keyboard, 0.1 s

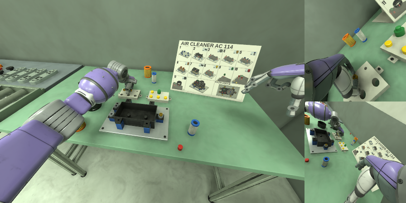R 350 215 252, 0 100 -1, -43 1 90, 96, tips 15 -12 123, 23 106 124, 6 106 125, -10 41 66. L -140 404 562, -14 99 7, -24 3 -97, 8, tips 17 -30 106, 18 -64 107, 7 -43 74, -10 -40 66. Base. Head 0 41. Camera 1267, 0 66 75, 100 0 0

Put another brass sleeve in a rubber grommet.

L> x3 index 0 2 0
